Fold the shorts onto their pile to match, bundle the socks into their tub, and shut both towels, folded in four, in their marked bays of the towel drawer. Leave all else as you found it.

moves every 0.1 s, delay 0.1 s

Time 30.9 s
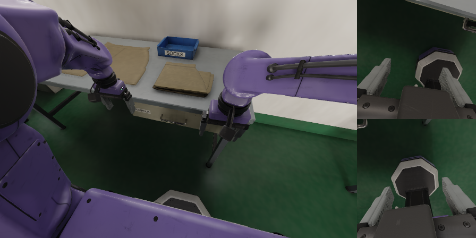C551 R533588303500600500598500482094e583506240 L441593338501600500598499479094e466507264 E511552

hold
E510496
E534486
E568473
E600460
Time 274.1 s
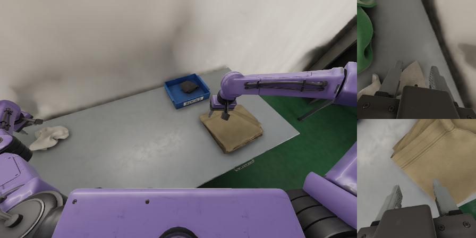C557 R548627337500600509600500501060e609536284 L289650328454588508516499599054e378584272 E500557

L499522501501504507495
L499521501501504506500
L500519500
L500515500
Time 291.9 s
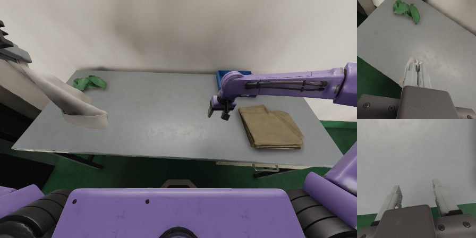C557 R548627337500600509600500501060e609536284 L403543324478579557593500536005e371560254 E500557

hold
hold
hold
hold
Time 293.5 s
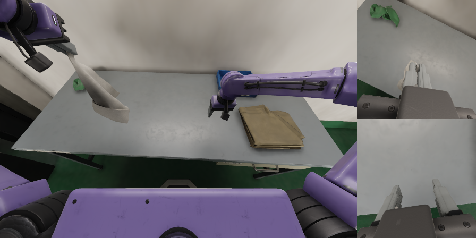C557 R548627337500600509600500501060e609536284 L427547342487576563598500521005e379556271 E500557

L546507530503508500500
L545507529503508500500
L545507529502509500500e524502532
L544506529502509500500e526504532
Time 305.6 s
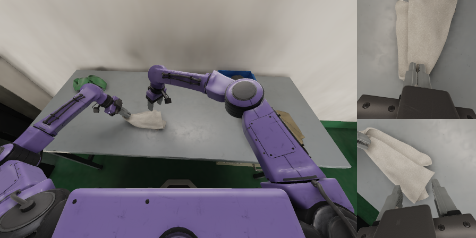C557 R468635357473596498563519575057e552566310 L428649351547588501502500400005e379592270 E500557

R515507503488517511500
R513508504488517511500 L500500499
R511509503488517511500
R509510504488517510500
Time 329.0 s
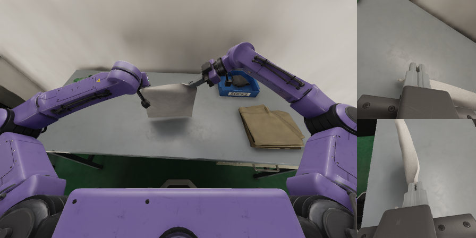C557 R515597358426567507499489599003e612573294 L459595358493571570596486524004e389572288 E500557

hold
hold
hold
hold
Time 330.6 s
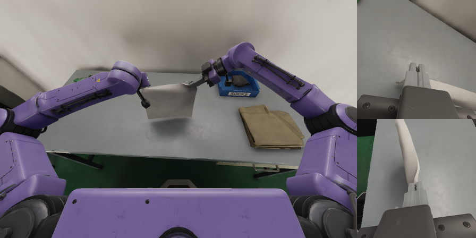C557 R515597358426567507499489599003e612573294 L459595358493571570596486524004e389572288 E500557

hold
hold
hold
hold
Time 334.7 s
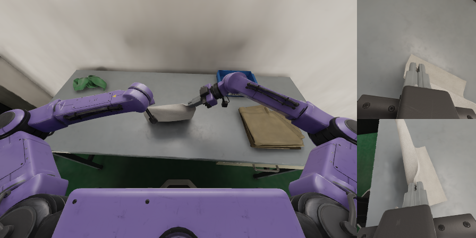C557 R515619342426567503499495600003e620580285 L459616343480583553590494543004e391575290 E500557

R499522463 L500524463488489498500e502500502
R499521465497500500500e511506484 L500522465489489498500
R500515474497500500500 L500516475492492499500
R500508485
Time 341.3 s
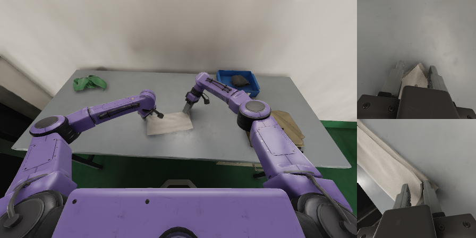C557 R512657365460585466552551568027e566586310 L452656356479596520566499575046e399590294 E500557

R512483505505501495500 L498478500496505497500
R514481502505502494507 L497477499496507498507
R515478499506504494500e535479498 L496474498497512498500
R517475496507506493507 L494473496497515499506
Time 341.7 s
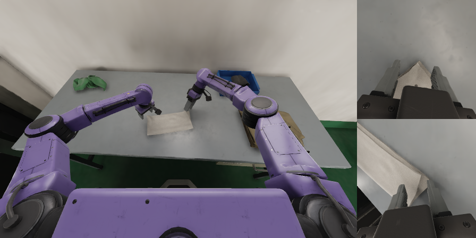C557 R516652366465589471556544570040e574580310 L451650356483597517570500571060e397588293 E500557

R519471491508507493500 L490471494497518499500
R522467486509507492506 L487469492497519499507
R525463480509507492500 L483466489497519499500
R526460475509507492507 L481464487497519499507
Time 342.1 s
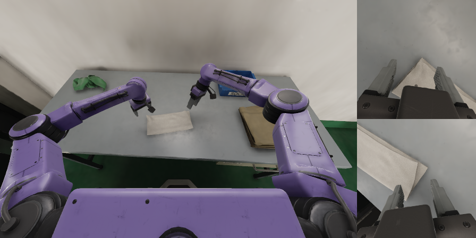C557 R523642364471594483565532569053e589569307 L448640354488598517583501556073e391583289 E500557

R528458471508507493500e545464474 L478461485497519500500e479487480
R528459470507507493500e541468472 L478462484497518500500
R521470477505505495500 L483472488497513500500
hold
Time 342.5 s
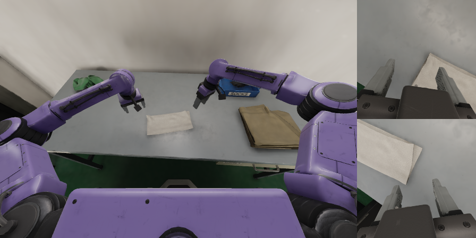C557 R532629355478597495572520566060e603558298 L441627350492598517593502537080e385579283 E500557

L497495498499502500500
hold
R500500501
hold
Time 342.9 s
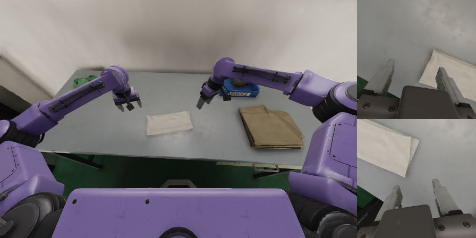C557 R533627353480598496574518565060e604557297 L440625349493598516594502533080e384579282 E500557

hold
hold
R500499500
hold
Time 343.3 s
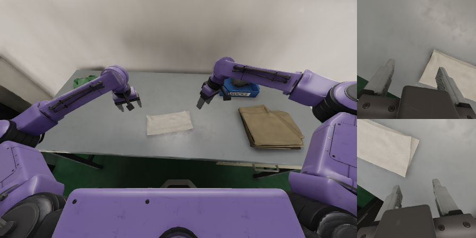C557 R533626353480598496573518565060e604557297 L439625349492598516594502533080e384579282 E500557

hold
hold
hold
B500500495
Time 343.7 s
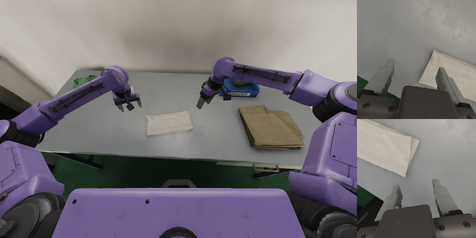C557 R533626353480598496573518565060e604557297 L440625349492598516594502533080e384579282 E500557

B500500485
B500500473
R502500500 B500500462
B500500453
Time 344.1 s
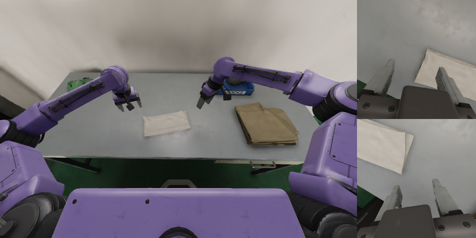C557 R534626353480598496573518565060e605557297 L440625349493598516594502533080e384579282 E500557

R502500500 L502500500 B500500444
B500500437
R501500499 B499500430
L501499500 B499500425
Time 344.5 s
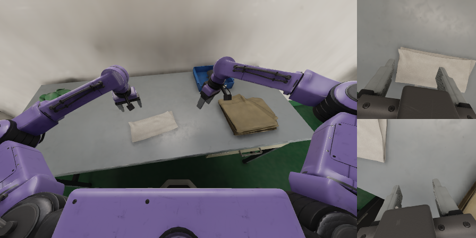C557 R534626353480598496573518565060e605557297 L440625349493598516594502533080e384579282 E500557

R501499499 B499500420
B500500418
B499500418
B499500419
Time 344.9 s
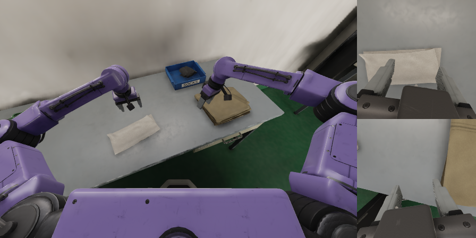C557 R534626353480598496573518565060e605557297 L440625349492598516594502533080e384578282 E500557

R500500499 B499500420
B499500424
B499500429
B499500436
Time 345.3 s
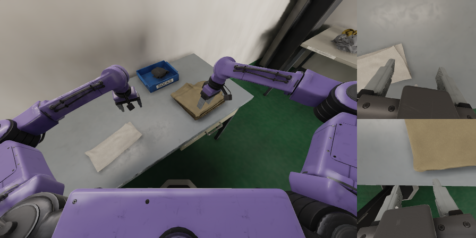C557 R534626353480598496573518565060e605557297 L440625349492598516594502533080e384578282 E500557

B500500444
B500500453
B499500462
R498500500 L499500500 B499499473
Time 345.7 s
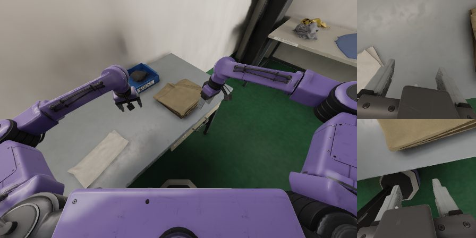C557 R534626353480598496573518565060e605557297 L440625349492598516594502533080e384578282 E500557

R498499500 L498500499 B499499484
L498500499
R498500501
hold
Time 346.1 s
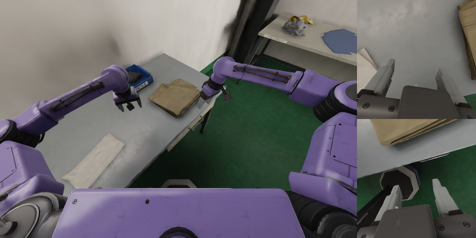C557 R534626353480598496573518565060e604557297 L440625349492598516594502533080e384578282 E500557

hold
hold
R504505497501506503503 B500500500
R508510495502512506496
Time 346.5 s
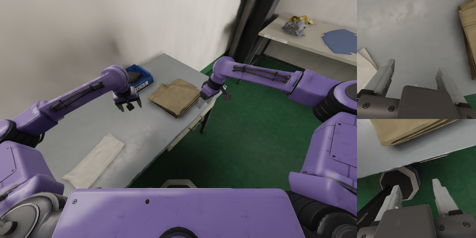C557 R534626353479598497574518565063e605557297 L440625349492598516594502533080e384578282 E500557

R512516493503517509500
R514518492503518509500
R513519493503519510500
R512519494503519510497
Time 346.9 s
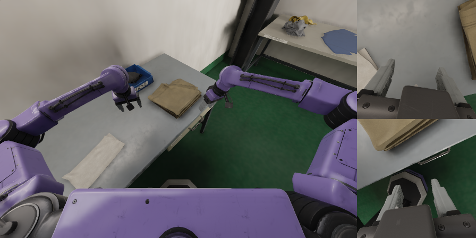C557 R537632351470595505583524550056e613560291 L439625349492598516594502533080e384578282 E500557

R511521494503519510507
R511522495504518509500e521515479
R510523496504518509500e519515480
R509524498504519509496e516516483
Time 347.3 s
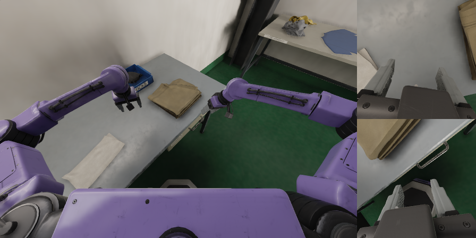C557 R541639350462591516589532532053e620564284 L440625349493598516594502533080e384578282 E500557

R508524499503519510500
R508525499503519510500
R507525500503519509500
R506525500504519509496
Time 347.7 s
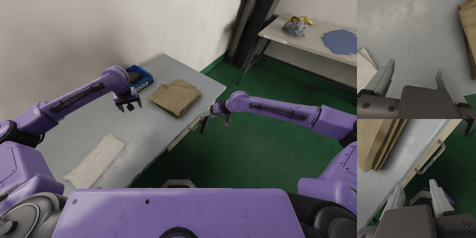C557 R544648350457586528590541513049e624569280 L440626349492598516594502533080e384579282 E500557

R505526501504518509500
R505527501504518510500
R504527502502516512500
R501528503501514515500
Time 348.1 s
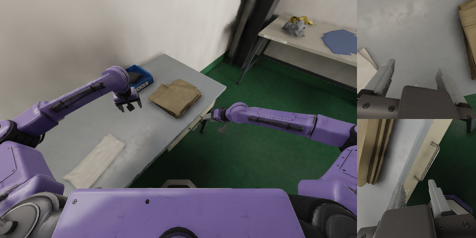C557 R545656351455580540586551497045e626573278 L440626349492598516594502533080e384579282 E500557

R500529504500512517500
R498531504500511518503
R498532504499510518500
R498533504499510519494
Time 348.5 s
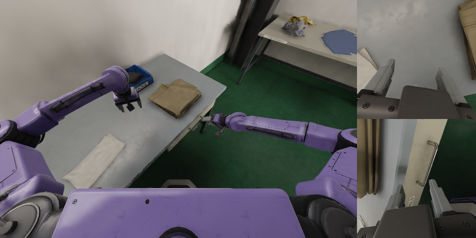C557 R545666352446570546573566486048e625580278 L440626349492598516594502533080e384579282 E500557

R498533505500510519500
R499534506500510519500
R498535507500510519500
R499536508500510519500
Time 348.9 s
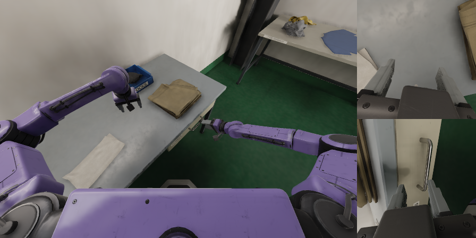C557 R544677354437558552555580477042e622590279 L440626349492598516594502533080e384579282 E500557

R498537509500510519500
R498535509500509518500
R498524507500507512503
R499513504
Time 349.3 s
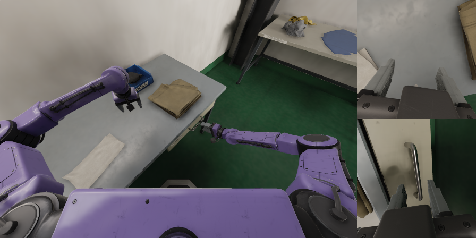C557 R544688357432545558536589472045e615599283 L440626349492598516594502533080e384579282 E500557

R500504502500502502495
hold
hold
hold
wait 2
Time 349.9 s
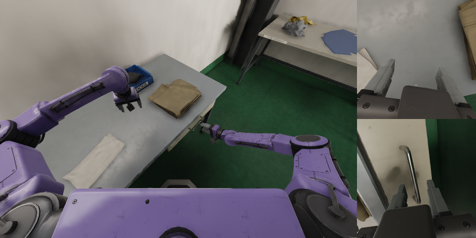C557 R544689357432544559533590472040e614600284 L440626349492598516594502533080e384579282 E500557

hold
hold
R500501501
hold
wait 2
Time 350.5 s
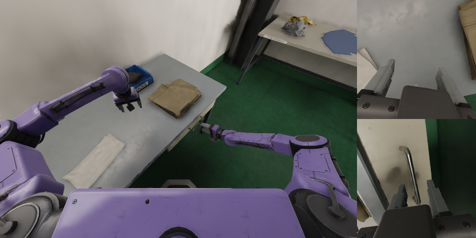C557 R544690358432544559533590472040e614600284 L440626349492598516594502533080e384579282 E500557

R494502505500500501503
R488504509501500501495
R484507513
R483508515501500501497e484513509
R483508516501500501500
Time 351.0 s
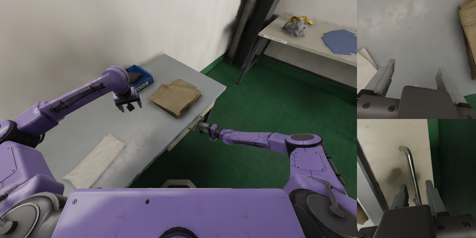C557 R540691361432543560533590472032e610603287 L440626349492598516594502533080e384579282 E500557

R484508515501500502500
R489505511
hold
hold
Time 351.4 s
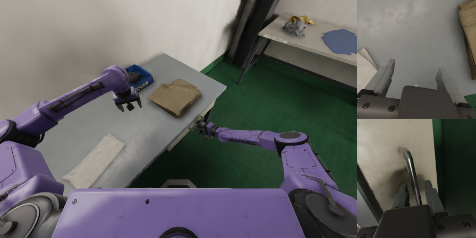C557 R535693365431541560531591473032e605605289 L440625349492598516594502533080e384578282 E500557

R499500500
hold
hold
hold
R500500500501500500494
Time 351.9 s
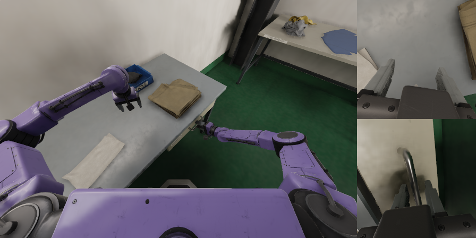C557 R535693365431541560531591473032e604606289 L440625349492598516594502533080e384579282 E500557

hold
R501500500500500500494
hold
R500499500500500500494
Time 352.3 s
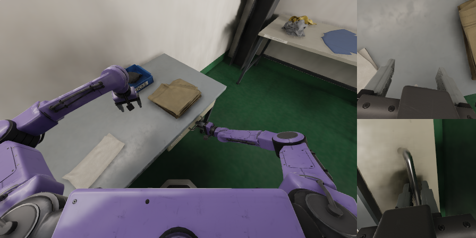C557 R535693365431540560531591474020e604606289 L440625349492598516594502533080e384579282 E500557

hold
R500500500500500500495
hold
R500501500500500500496
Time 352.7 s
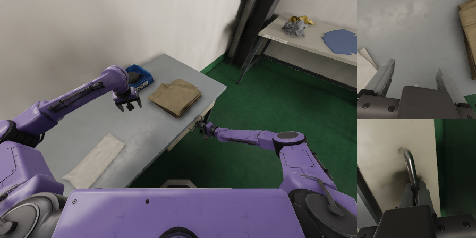C557 R535693365431540560531592474012e605606289 L440625349492598516594502533080e384579282 E500557

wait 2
R504501496
R508501493
R513501488
R516501485
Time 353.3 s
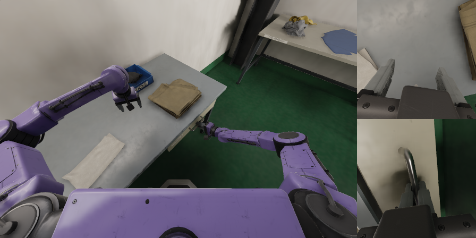C557 R537692364431540560531592474012e606605288 L440625349493599516594502533080e384578282 E500557

R518501482
R519501481
R520501480
R521501479
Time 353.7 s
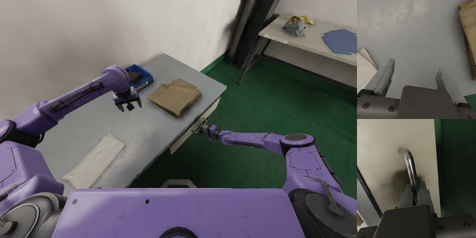C557 R542692359431540560531592474012e611603285 L440625349493598516594502533080e384579282 E500557

R523501478
R524501478e518494483
R525500477
R526500476
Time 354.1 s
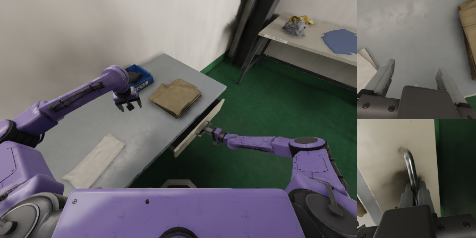C557 R549692352431540560531592474012e616601281 L440625349493598516594502533080e384578282 E500557

R529500474
R530501473
R532501472
R533501471
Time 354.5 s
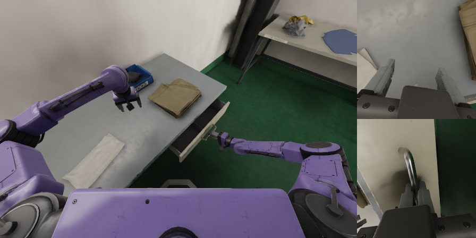C557 R559692344431540560531592474012e621599276 L440625349493598516594502533080e384578282 E500557

R535502469
R537502468
R538503467e515492476
R537503468e514492476
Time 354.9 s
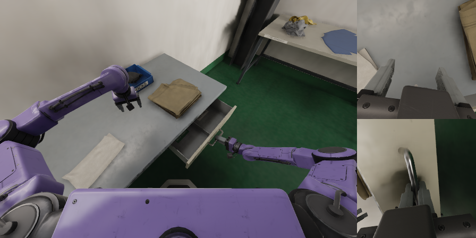C557 R570692334430540560530592474012e626595270 L440625349493598516594502533080e384578282 E500557

R528503476e510494482
R517503486e505496491
hold
hold
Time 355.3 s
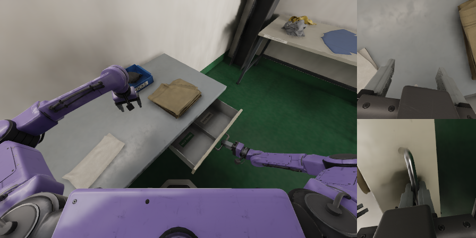C557 R576692329430540560530592475012e628594266 L440625349493598516594502533080e384578283 E500557

hold
hold
R507503495
R511502491
R515502487
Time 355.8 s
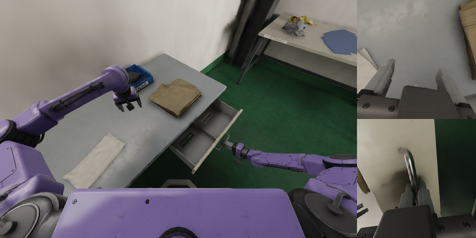C557 R576692328430540560530592475012e629594265 L440625349493598516594502533080e384578282 E500557

R517501486
R517501486
R517501486
R517501487
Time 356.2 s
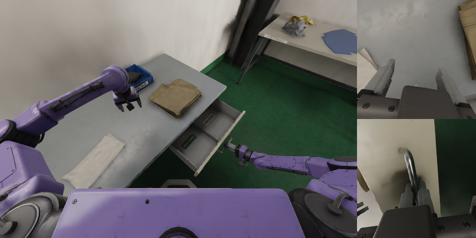C557 R581692324431540560530592474012e630593263 L440625349493598516594502533080e384578282 E500557

R517501487
R517501487
R517501488
R513501492
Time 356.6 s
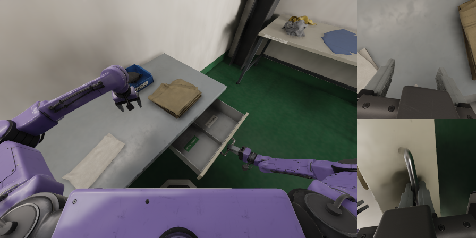C557 R585692320430540560530592474012e631592261 L440625349493598516594502533080e384578282 E500557

hold
hold
hold
R504501500500501499524
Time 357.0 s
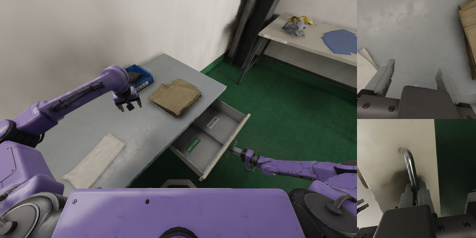C557 R587692319430540560530592474012e631592261 L440625349493598516594502533080e384578282 E500557

hold
hold
hold
hold
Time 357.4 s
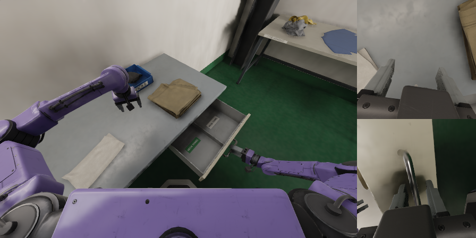C557 R588693319431540560531592474036e631591260 L439625349492598516594502533080e384578282 E500557

hold
R500500500
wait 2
R508498492500500500505
R516496485500500500503
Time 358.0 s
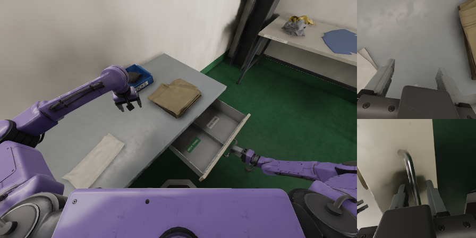C557 R588693319431540560531591474036e631591260 L439625349492598516594502533080e384578282 E500557

R520493481
R519490483500500500503
R513486489500500499500
R508481495501501497504
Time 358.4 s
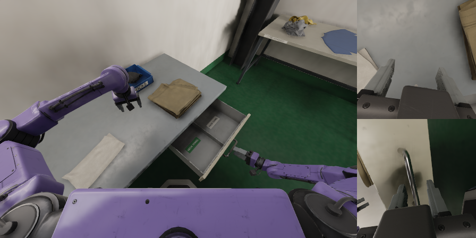C557 R594690313432541560531591474042e633588255 L439625349492598516594502533080e384578282 E500557

R503472501503503494500
R499463505504504492504
R497452509505504490500
R496445512505504490505
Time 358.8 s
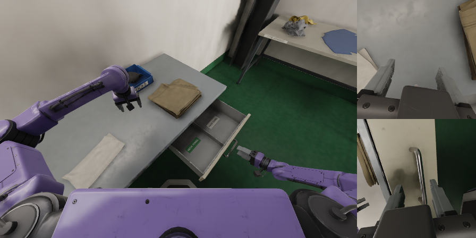C557 R595681313436544564537590475050e637579243 L440625349492598516594502533080e384578282 E500557

R495443514506505489500e500475447
R494446516506505489504e497476458 Le499498500
R490452519504504488500e496478473
R486459523502503486504e497482485
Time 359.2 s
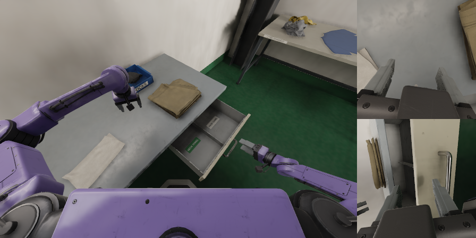C557 R593663318446547570547586479059e636571228 L440625349492598516594502533080e384578282 E500557

R479462530501502484500e498492495
R473467534501501483505
R469471536501501484500
R468475535500501485500
